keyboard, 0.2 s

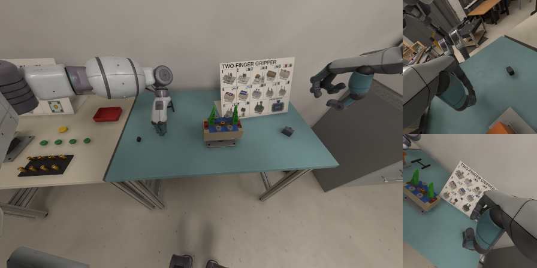R 382 262 348, 0 100 0, -26 0 97, 13, tips 24 34 133, 26 82 135, 9 54 93. L -192 514 440, 0 100 -5, -6 5 100, 6, tips 22 -38 153, 24 -74 155, 9 -55 82. Base. Head 11 51. Camera 561, 0 77 63, 100 0 0

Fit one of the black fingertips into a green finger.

L> r6 x6
